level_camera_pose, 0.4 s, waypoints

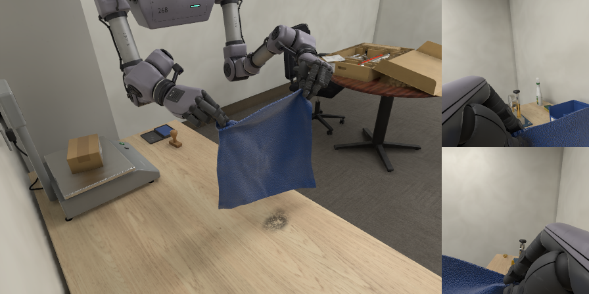R -20 303 640, 71 70 -4, 41 -46 -79, 2, tips 14 38 125, 21 52 126, 5 57 124, -12 43 56, -28 40 51. L 211 302 770, -32 72 -62, -46 45 76, 0, tips 15 -37 126, 21 -51 126, 5 -49 126, -12 -43 55, -28 -40 51. Base. Camera 649, -4 51 86, 100 7 0
R495576410571570496541454421002t500500500i500500500m500500500r500500500l500500500 L553575442468572438454545576000t500500500i500500500m500500500r500500500l500500500 B500500500

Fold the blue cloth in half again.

R495576410571570496541454421000t502515495i499489496m500498499 Lt502481493i499511496m500507496r500501501
